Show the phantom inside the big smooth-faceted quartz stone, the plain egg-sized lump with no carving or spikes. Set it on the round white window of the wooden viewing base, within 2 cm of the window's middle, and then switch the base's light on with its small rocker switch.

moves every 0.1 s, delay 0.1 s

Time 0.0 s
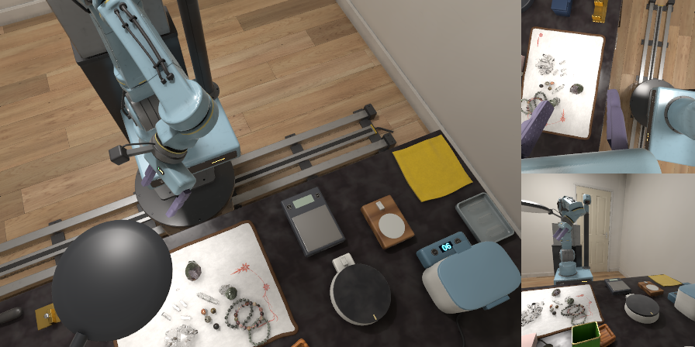C565 R443671325448577464434490574072e422613406

hold
R500505498501497499500
R501512495502492498500
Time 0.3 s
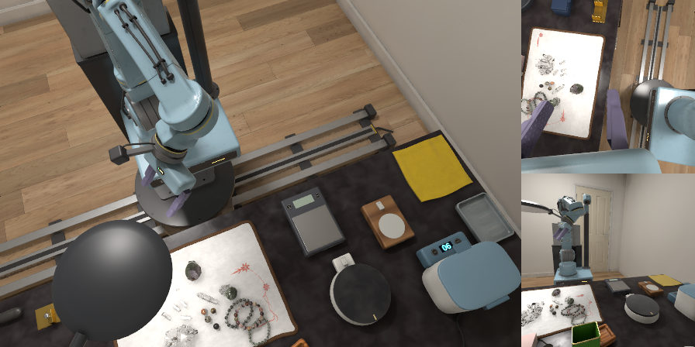C565 R443671325448577463433490574072e422613406

R502522490504486497500
R503531486505480495500
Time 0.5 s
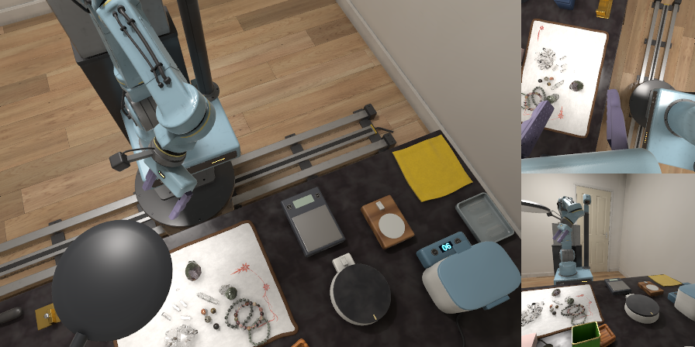C565 R443673324451578462430490570072e422613406

R504538483505475494500
R504542481504471494500
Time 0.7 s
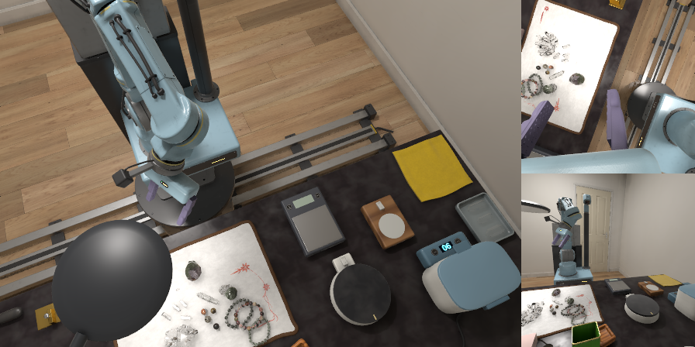C565 R444680321459581459420490559072e422613406

R504544480503470495500
R504543481502470495500
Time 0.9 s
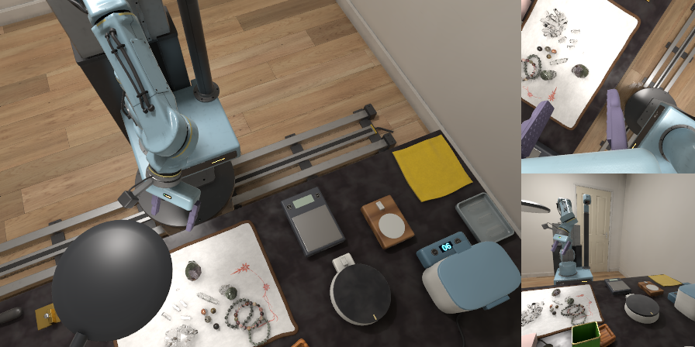C565 R445689316472584454409492540072e422613404

R504540483500472496500
R503534484498476496500
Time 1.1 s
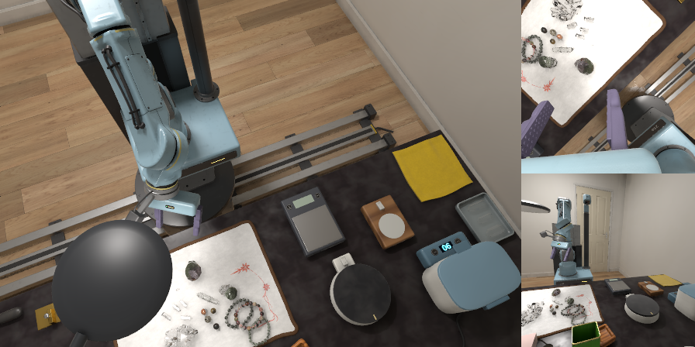C565 R446698312485586451402494519072e424613400

R503530487498478496500
R501523490498483498500
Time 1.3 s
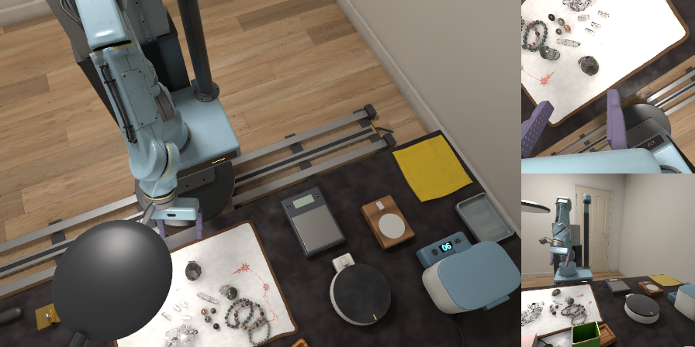C565 R446706309497586448400497501072e426614396

R500514493498490499500
R501508496499494499500
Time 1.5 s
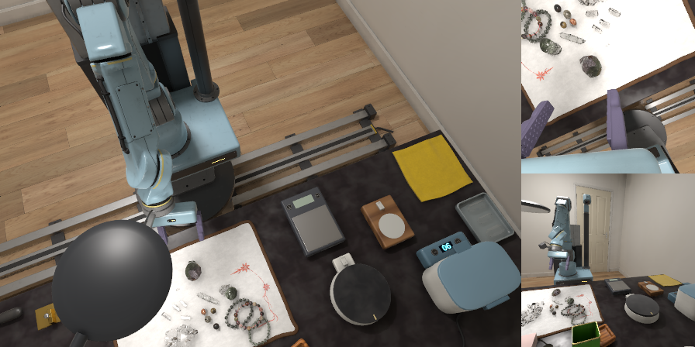C565 R447712306505585448401498487072e427614391

R500507497499495499500
R500507497499495499500
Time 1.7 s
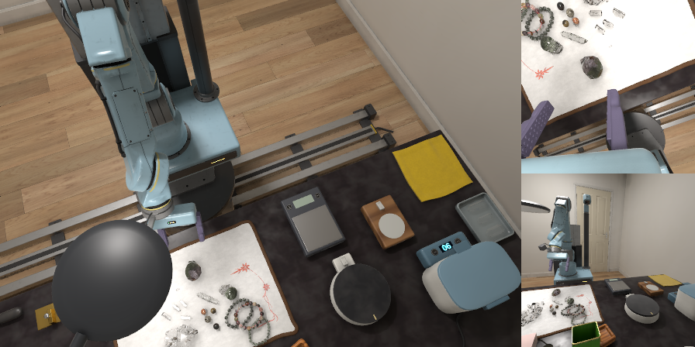C565 R447713305509585447402499482072e428614389

R500507497499496500500
R501507497499496500500
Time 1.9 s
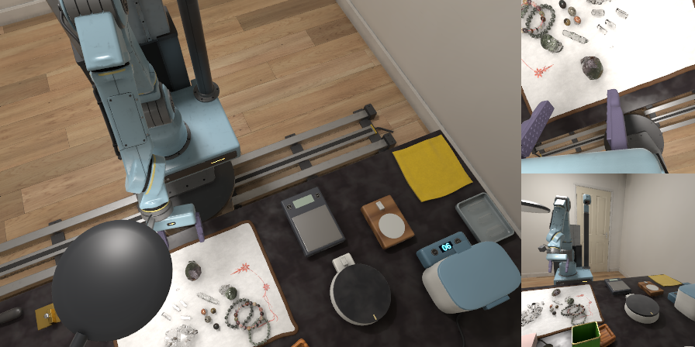C565 R447715304512584447402500478072e427615387

R502507497499495499500
R500506496499495499500
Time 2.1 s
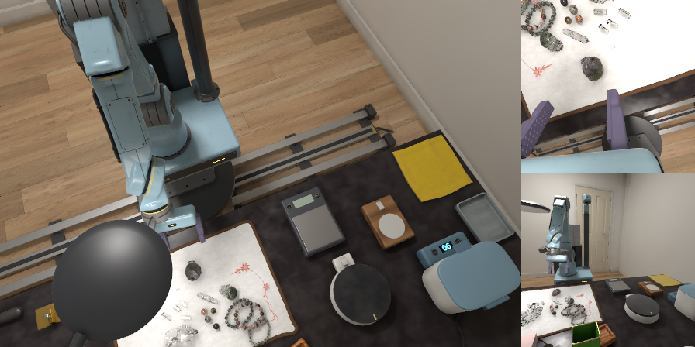C565 R448716304513584447403499476072e427615385

R501507497499495499500
R501507497499495499500
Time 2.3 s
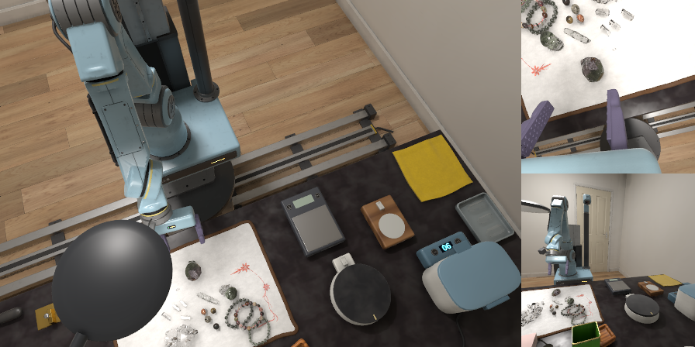C565 R447718303516583447404500471072e425615383

R501508497499494499500
R501513494498491499500
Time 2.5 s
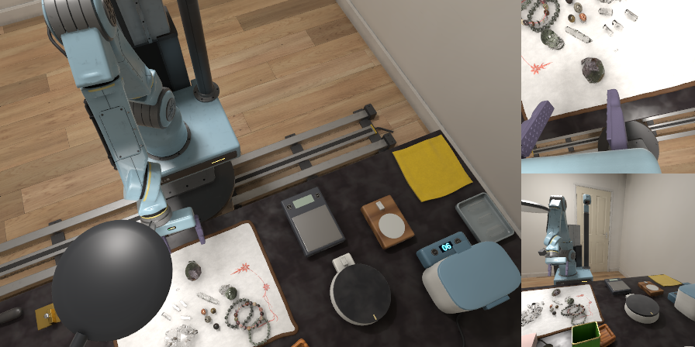C565 R448720302518583447405500467072e422616380

R502517493497489498500
R502511496498493499500
